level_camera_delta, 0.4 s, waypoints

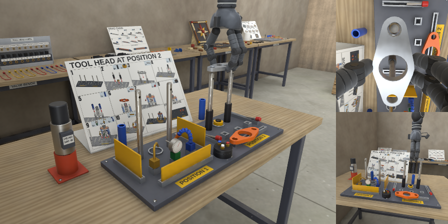R 185 167 888, 0 100 1, 63 1 -77, 53, tips 0 -38 176, 15 38 178, -15 38 178. Base. Camera 1213, 0 36 93, 100 0 0

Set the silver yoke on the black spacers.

R500569500500500500485t500520495i500484497m500484497 B500500500
